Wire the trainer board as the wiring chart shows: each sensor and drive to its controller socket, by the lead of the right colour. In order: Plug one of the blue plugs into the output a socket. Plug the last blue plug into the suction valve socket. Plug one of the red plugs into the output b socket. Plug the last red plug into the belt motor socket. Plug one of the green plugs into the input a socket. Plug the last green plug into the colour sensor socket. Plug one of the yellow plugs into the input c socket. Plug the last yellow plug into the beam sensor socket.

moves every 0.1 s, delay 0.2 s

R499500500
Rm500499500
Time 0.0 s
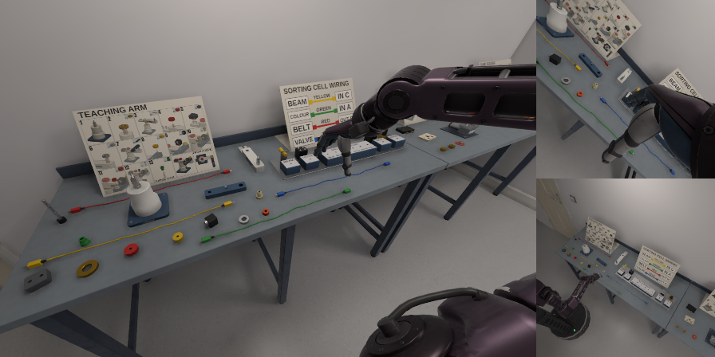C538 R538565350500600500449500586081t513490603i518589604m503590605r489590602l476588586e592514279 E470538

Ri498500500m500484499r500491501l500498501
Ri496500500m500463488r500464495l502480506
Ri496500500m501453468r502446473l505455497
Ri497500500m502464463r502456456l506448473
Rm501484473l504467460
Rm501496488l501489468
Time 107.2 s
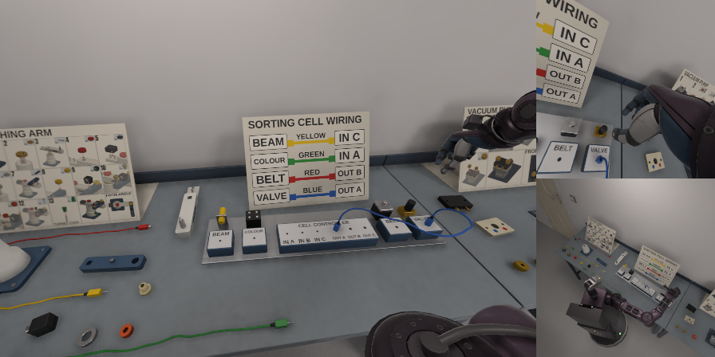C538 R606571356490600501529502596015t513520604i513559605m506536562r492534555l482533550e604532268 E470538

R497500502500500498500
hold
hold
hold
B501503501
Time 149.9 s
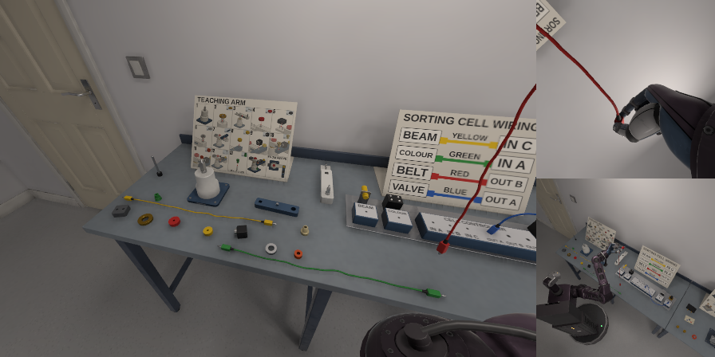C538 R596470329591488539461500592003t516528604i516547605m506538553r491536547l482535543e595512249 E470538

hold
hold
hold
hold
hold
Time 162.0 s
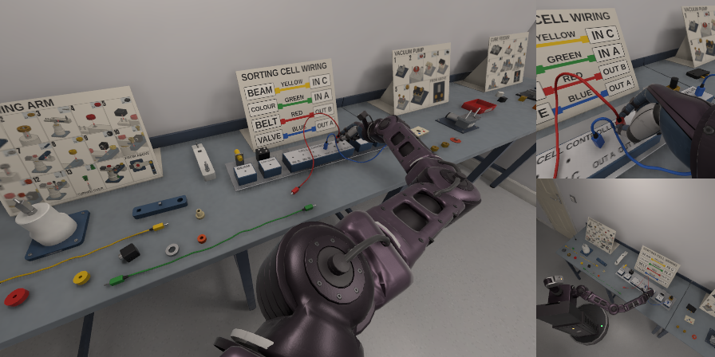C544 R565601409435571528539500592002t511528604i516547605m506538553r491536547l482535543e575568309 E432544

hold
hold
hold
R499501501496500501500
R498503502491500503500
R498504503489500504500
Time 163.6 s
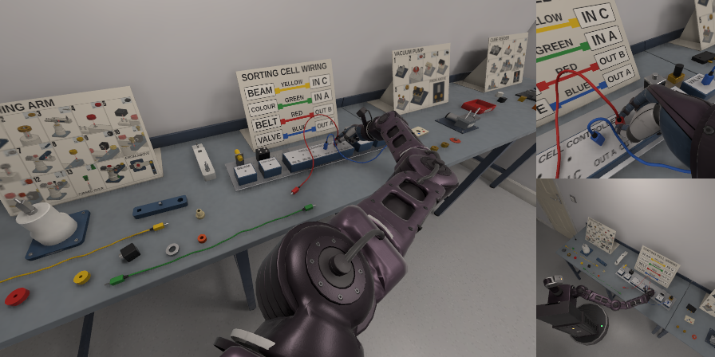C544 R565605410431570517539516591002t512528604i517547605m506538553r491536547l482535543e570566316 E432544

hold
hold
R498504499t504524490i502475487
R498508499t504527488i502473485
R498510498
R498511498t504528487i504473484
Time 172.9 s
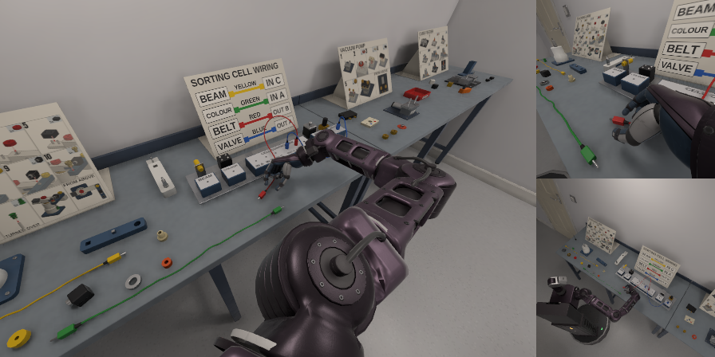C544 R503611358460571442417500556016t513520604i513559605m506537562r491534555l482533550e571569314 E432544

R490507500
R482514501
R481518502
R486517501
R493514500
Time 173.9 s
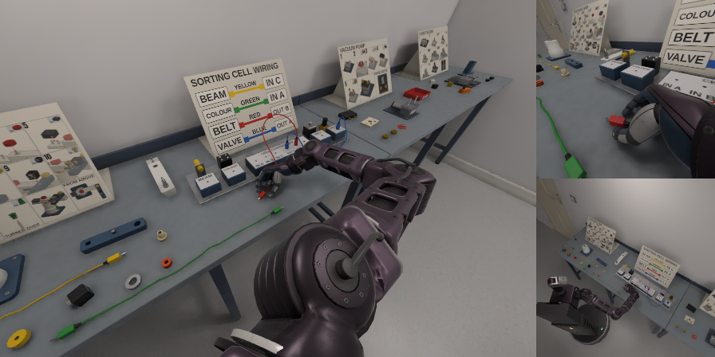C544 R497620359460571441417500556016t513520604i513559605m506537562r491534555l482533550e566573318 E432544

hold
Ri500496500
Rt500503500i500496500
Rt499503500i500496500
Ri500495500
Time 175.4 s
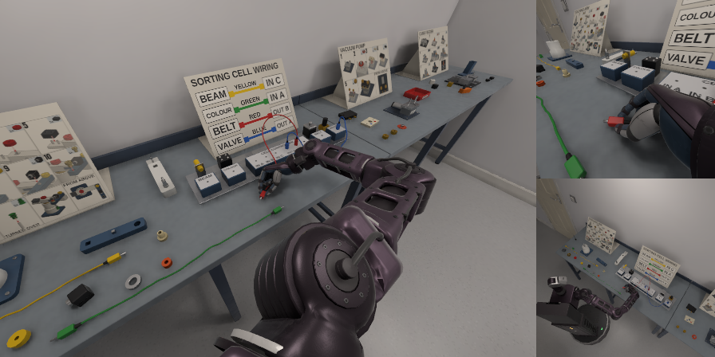C544 R497619359461571441417500556002t512528604i517547606m506537559r491534553l482533548e566572318 E432544

R501472496t502511497i501489496r500500498l500500498
R500485497t502514496i502487495m500500497r500500498
R499496499t503515495i503485494r500500498l500500498
R499499500500500500500t502510498i502491497m500500498r500501498
Rm500501498l500501499
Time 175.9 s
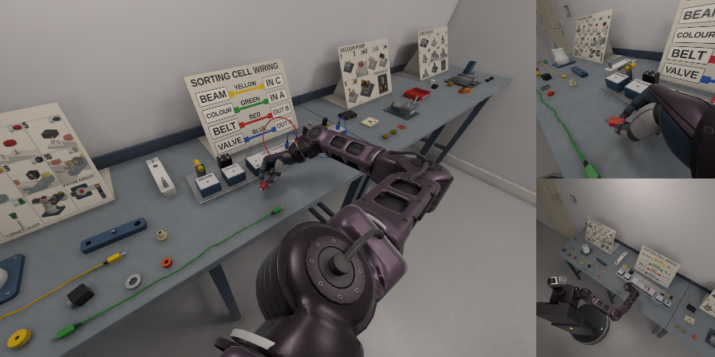C544 R498608358461571441417500556002t511527605i513548606m506537555r492534550l482533545e569568316 E432544

R499500499l500501499
Rt502510497i501490497r500501499
R499498499
R500487497503501498500
R502475495507501495500
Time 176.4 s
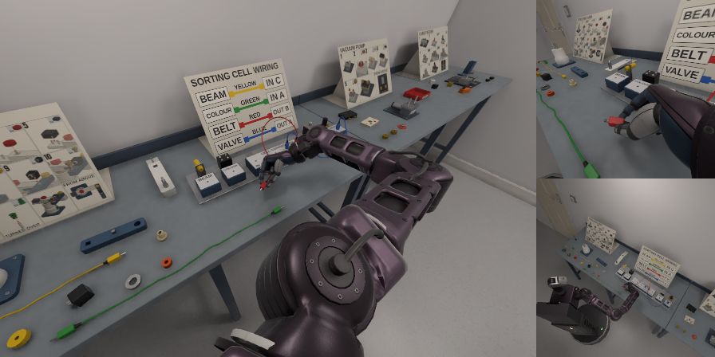C544 R498608358461571441417500556003t512527605i514548606m506538553r492535548l482534544e569568316 E432544

R505460493512501492500
R507451492514501490500t502512496i501487495r500501499l500501500
R510449496516501489500t502514496i501485495e510475489
R514454503516502488500t502516495i502484494
R519460514516502488500t502518494i503482493l500500499
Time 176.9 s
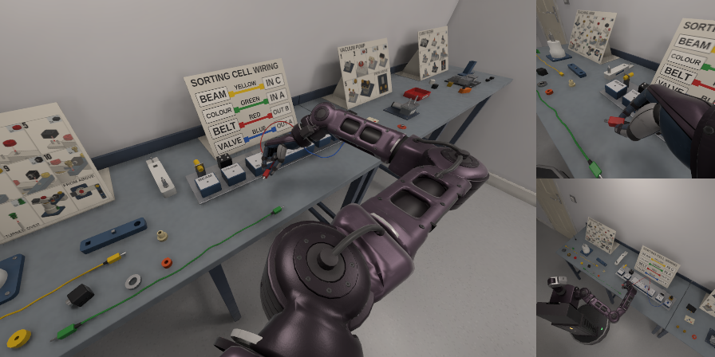C544 R501589356470586458418500558003t512527605i513548606m506538553r492536547l482535543e575556311 E432544

R524467522516502488500t503520493i504481491
R528475530516501489500i502480491e499480500
R531480536516501488500t506519493e496476503
R532484540515501488500
R532487541515502488500
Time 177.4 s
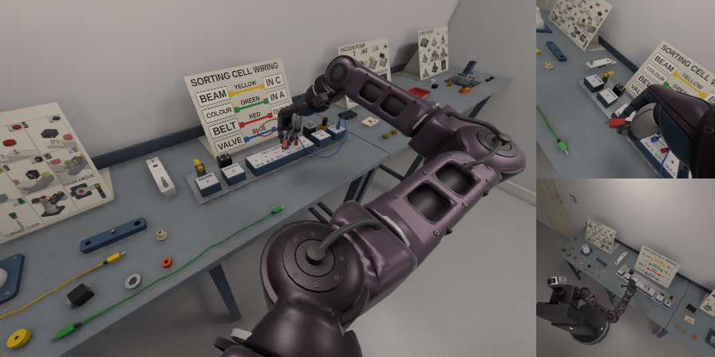C544 R513574367486597482420500560002t509528604i513547606m506538553r492536547l481535542e576548309 E432544

R533488543516502488500
R534489542516502488500
R534489542516502488500
R533489542515502487500
R533490543515502487500
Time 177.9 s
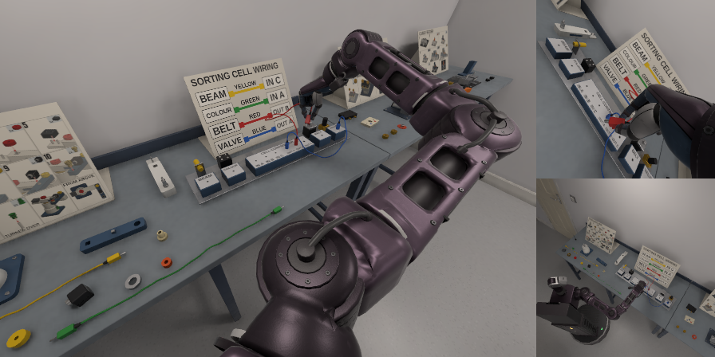C544 R531568389506599508422500562002t511528605i513547606m506538553r492536547l481535542e572542313 E432544

R533492544516502487500
R531500543516502487500
R529509542516502486500
R522525538516502486500
R515538533515501487500
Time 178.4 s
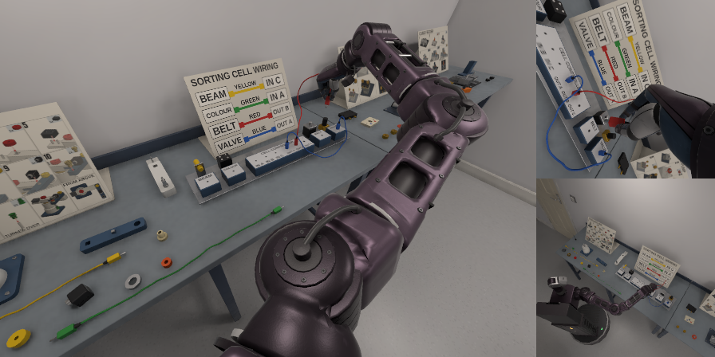C544 R550565414529589534424500565002t511528605i513547606m506538553r492536547l481535542e565541322 E432544

R507550525513501489500
R501555518510501491500
R497556513508501493500
R496552510507501494500
R496543506505500496500
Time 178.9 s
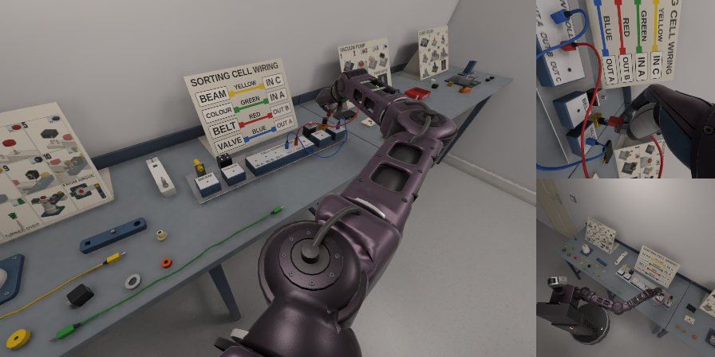C544 R555585426544576549425500566002t512528605i513547606m506538553r492536547l481535542e564548324 E432544

R497531501
R498517499t502520492
Rt501515495i503485494
Rt501510497i502490496
hold
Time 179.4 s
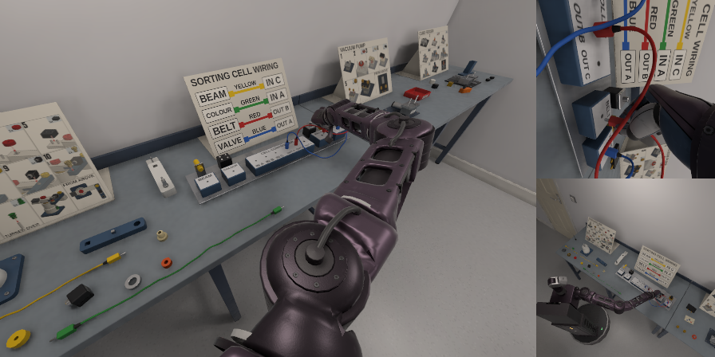C544 R554602429547571553425500567002t512528605i514547606m506538553r492536547l481535542e561553327 E432544

Rl501500501
hold
hold
R498500498504500501500
R498501497508500502500
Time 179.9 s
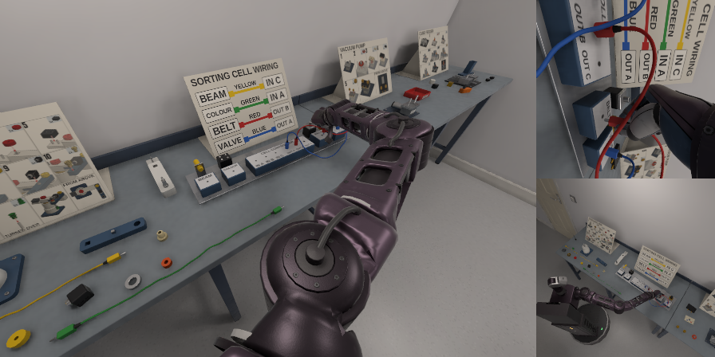C544 R554602429547571553425500566003t511527605i514548606m506538553r492536547l482535543e561553327 E432544

R498501496509500503500
R497502497508500503500
R496503498505500502500
R497505498
R498505499
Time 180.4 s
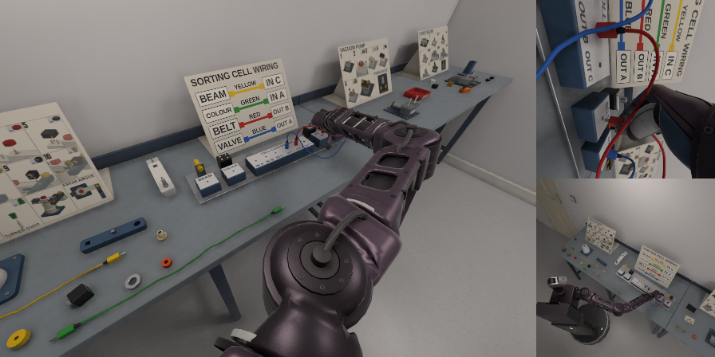C544 R554603428544566561426489566003t511527605i514548606m506538553r492536547l482535543e564556324 E432544

R499505499
hold
R499502499500500500500t503512497i502487496
R499502499t503514496i502485495
Rt503515495i502483494
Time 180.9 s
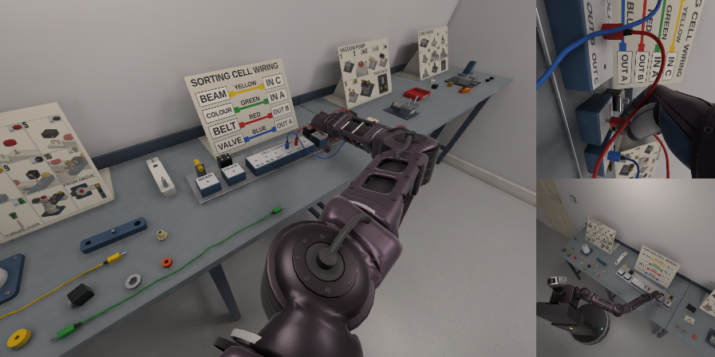C544 R554604429544565562426488566003t510528605i514548606m506538553r492536547l482535543e564559324 E432544

Rt504517494i503481492
R500503499t505525490i505474487
R500506498t506530486i506469483
R501508498i506469483
R503510498
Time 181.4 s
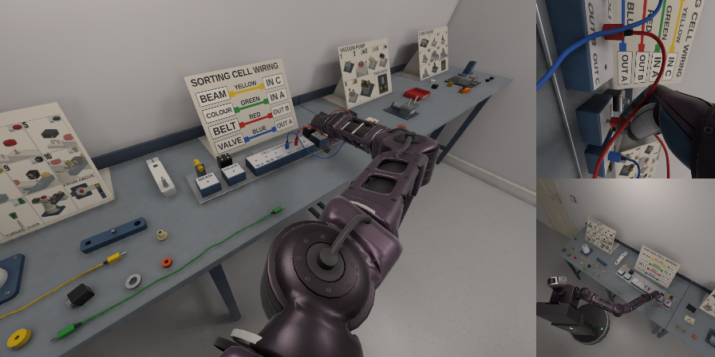C544 R553605429543565562425487565001t509529604i514548606m506538553r492536547l482535543e564559324 E432544

R504511498i506468482
R504513498
R504512499
hold
hold
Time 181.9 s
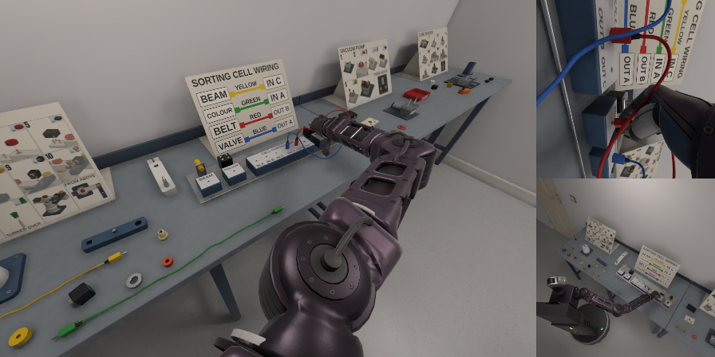C544 R553607429543565563425486565000t502533602i513549606m506538553r492536547l482535543e564562325 E432544

hold
R504505499t513523490i506469484l500500499
R503503500t513522491i505471485
R501501500t513521492i505472486
R500499500t513520493i505472487
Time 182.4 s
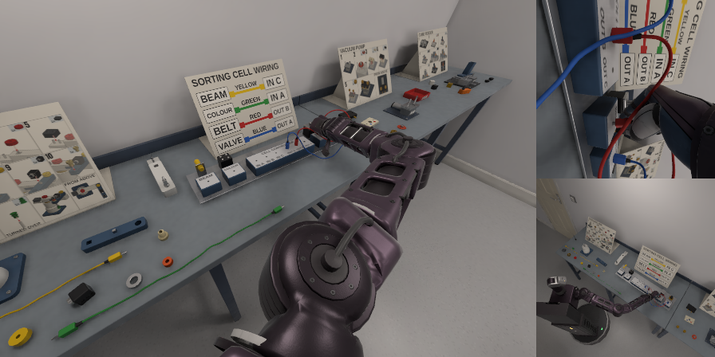C544 R553607429543565563425486565000t502533602i513549607m506538553r492536547l482535543e564561324 E432544

R500499499i504473487
hold
Ri504474488
Rt511521492
hold
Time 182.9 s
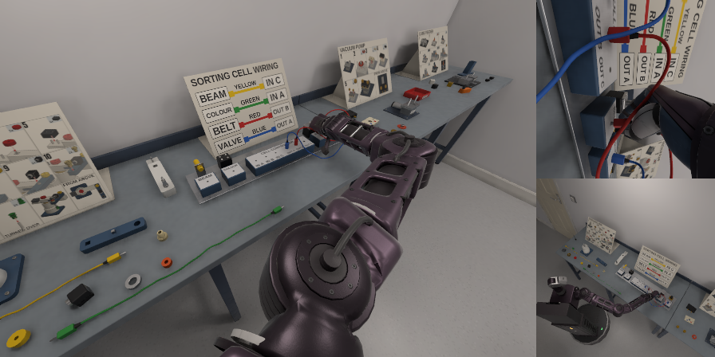C544 R553606428543565562426487565000t503531603i514548606m506538553r492536547l482535542e564561324 E432544

R501501499t510517495i503478491
R502500499t510514496i502482493
R502498500t510512497i502484494
R502498500t509511498i500486495
R501499500t507509498i498487495l500500501
Ri501488496m500499501
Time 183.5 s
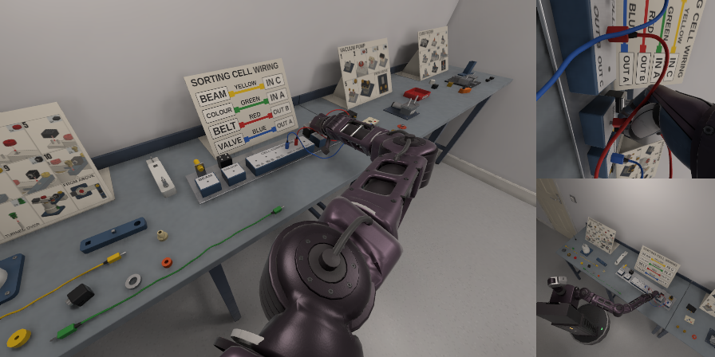C544 R553606428543566562426487566000t506530604i516548607m506538553r492536547l482535542e564560324 E432544

R499499499t507508498i501491497m500499502r500499501l500499502
Rm500499503r500499502
Ri501491497r500499503l501499502
Rm500500502
hold
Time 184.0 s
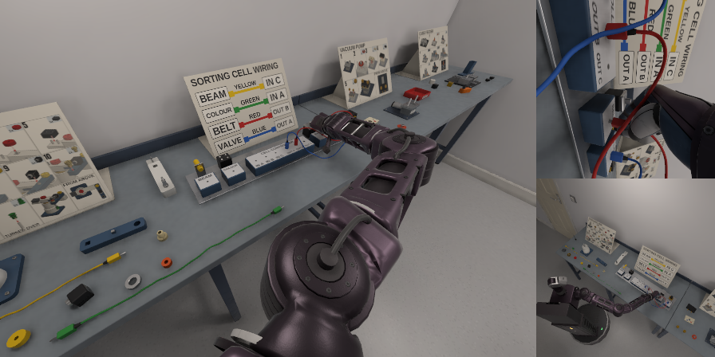C544 R554606428544566562426488566003t507527605i513547606m506537555r492535549l482534544e564559324 E432544

R499500499501500500500
R499500499504500503500
R499499498506500507500
R499499498508500509500
R499500498508500509500
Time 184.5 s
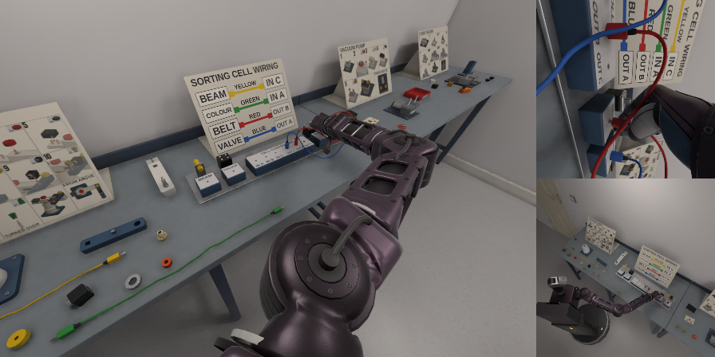C544 R554606428542565564426484565003t507527605i514547606m506537557r492535550l482534545e565563322 E432544

hold
R498500499502500502500
hold
hold
hold
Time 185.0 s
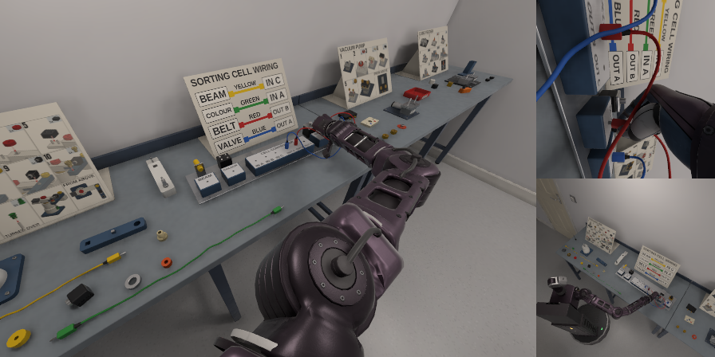C544 R554605428536563569428471564002t507527605i514547606m506537557r492535550l482534545e566568320 E432544

Rt507515497i502487496m500500501l500500501
Rt508523493i504479491m499500500
R499502500t509531487i506470484m500500499r500500499l500500499
R500505499t510533484i507468481m500500498r500500498
R501507499t510531486i506471484m500500498
R502508499t512533485i507469482m500500498r500501498l500501498
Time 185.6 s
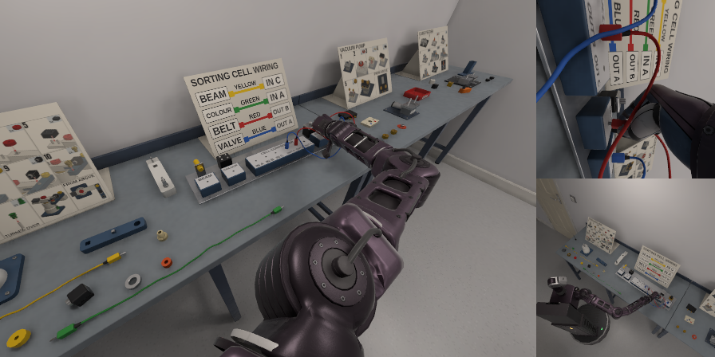C544 R553606428535563569428471563000t505528604i514545606m505537556r492535550l482534545e566569320 E432544

R503507499m500500498
Rt513530486m500501498
hold
hold
R505505498
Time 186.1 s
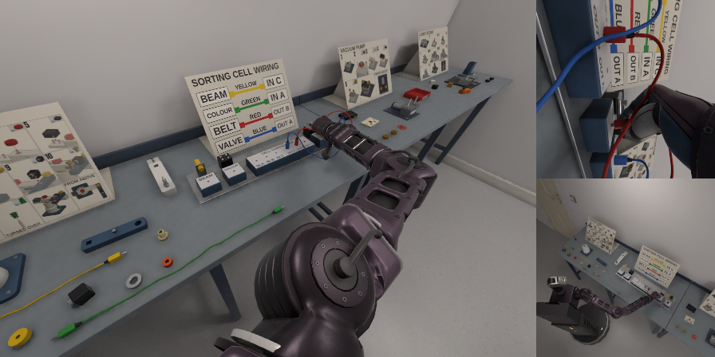C544 R553607429535562570428470563000t501532603i514547606m505538553r492536548l482535543e566570320 E432544

R507504497
R508505497
R508506497
R507507497
R507508498
R507508498
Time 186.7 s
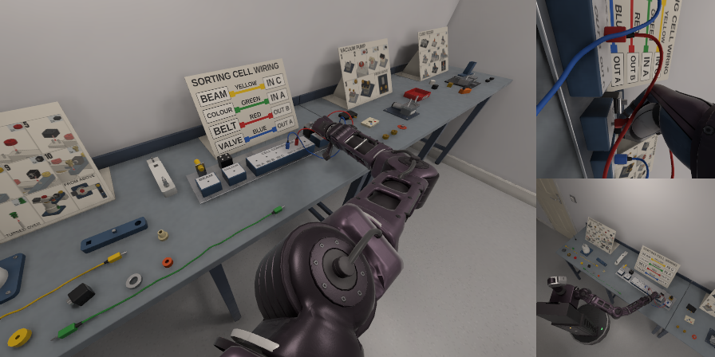C544 R554607428534562570428470562000t502533603i513548607m505538553r492536548l482535543e567569320 E432544

hold
hold
hold
R508507498
R508507497
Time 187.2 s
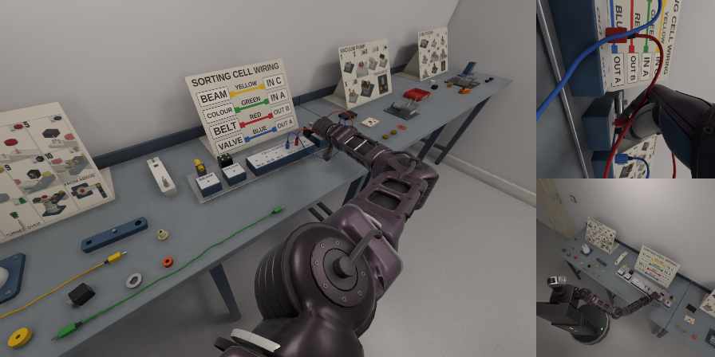C544 R554607428534562570428469562000t502534602i513549607m505538553r492536548l482535543e567570320 E432544

R509507497
R510507497
R509507497
R507507496
R507507497
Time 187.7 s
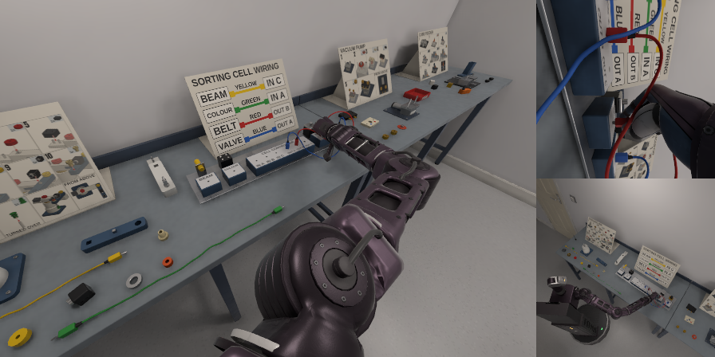C544 R555607428534562570428469562000t503534603i513550607m505538553r492536548l482535543e567570319 E432544

R508508498
hold
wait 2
R508507499
R508507500
R509508501
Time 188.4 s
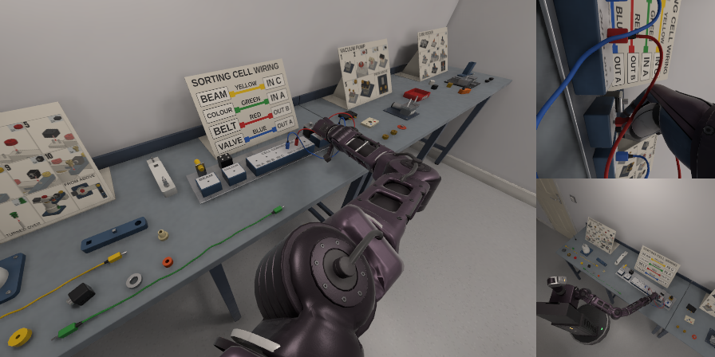C544 R554607427534562571428469562000t503534602i513551607m505538553r492536548l482535543e568570319 E432544

R509508501
R508509500
R508508500
hold
R507508499
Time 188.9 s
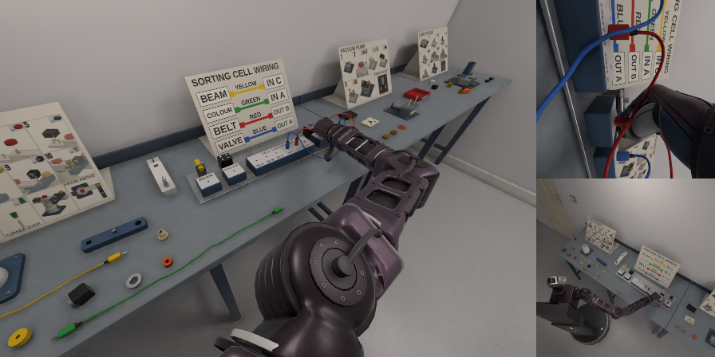C544 R555608428534562570428469562000t504534603i513551607m505538553r492536548l482535543e567569320 E432544

hold
hold
hold
R507508499
R507509499
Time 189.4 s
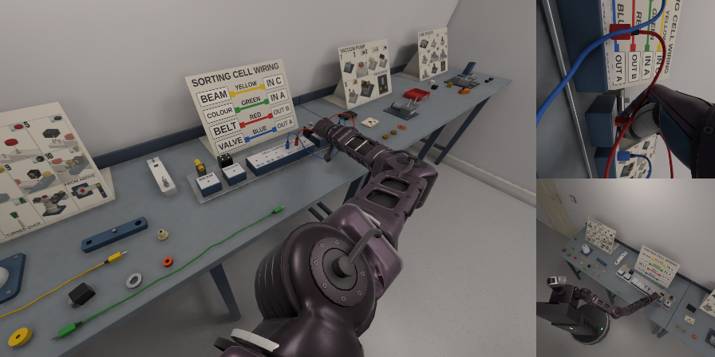C544 R555608428534562570428469562000t504535602i513551607m505538553r492536548l482535543e567569321 E432544

R507510499
hold
R507510500
hold
hold
R507508500
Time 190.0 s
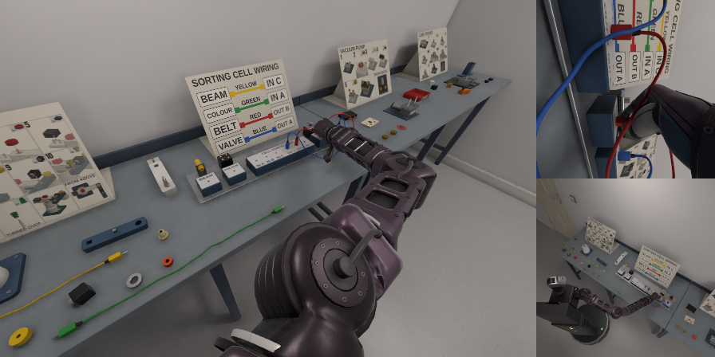C543 R555609429534562571428469562000t503535602i513551607m505538553r492536548l482535543e566570321 E432544

R506506500
R506505499
R505505499
hold
hold
R504503499t512525488r499500499
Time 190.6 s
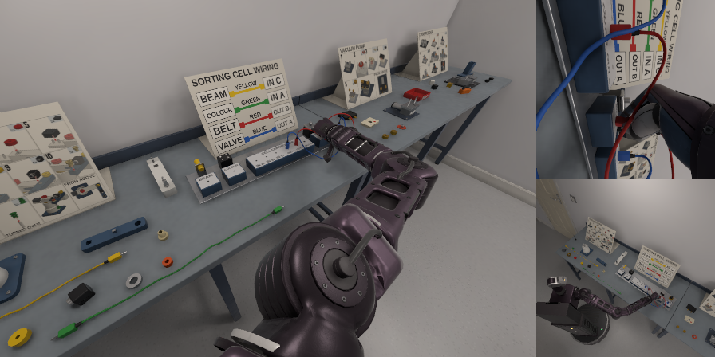C544 R555608428534562570428470562000t503535602i513551607m505538553r492536548l482535543e567570320 E432544

R502502499t512523490i507465483
R501501499t511522491i506466484
R499499498t511522491i506468485
R500499498t511522491
R500498498t510522491i505470486
hold
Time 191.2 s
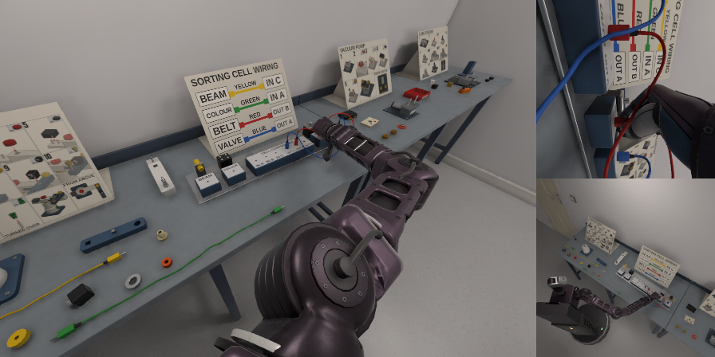C544 R554608428535563569428470563000t504533603i514550607m505538553r491536547l482535543e567570319 E432544

R501499498t510522491i505471487
hold
hold
hold
Rt509519493i504474489m500500501r500500501
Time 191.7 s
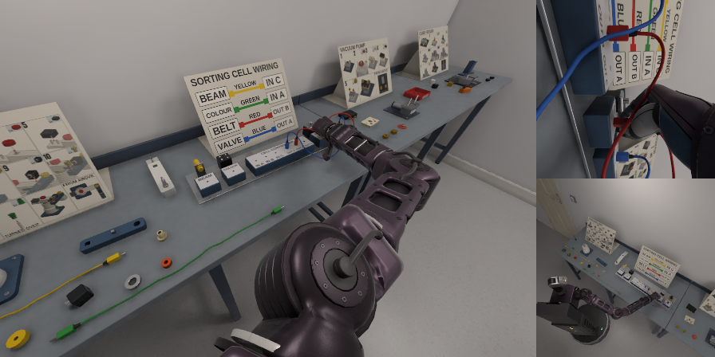C544 R554607427535563569428471563000t505532604i514549607m505538553r491536547l482535543e567570319 E432544

Rt509507497i502488495m500499504r501498502l500500501
Rt508493501i499505499m500500506r501499504l501498505
Rt507489501i498511499m500498507r500498507l501498506
Rt506488501i498510498m500499506
Rt502492500i499507498l500500503
Rt501497500i500502500r500500502
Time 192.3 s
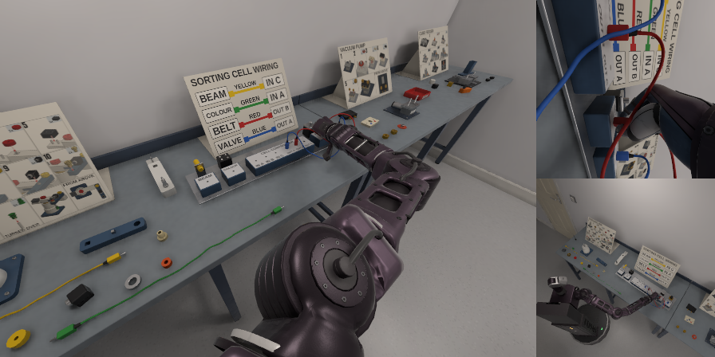C544 R554608427536563569428471563009t512524605i513556606m505537560r492534553l482533548e567570319 E432544

hold
R497496496t499501500i500499501
R494489491
R490481484
R488472478
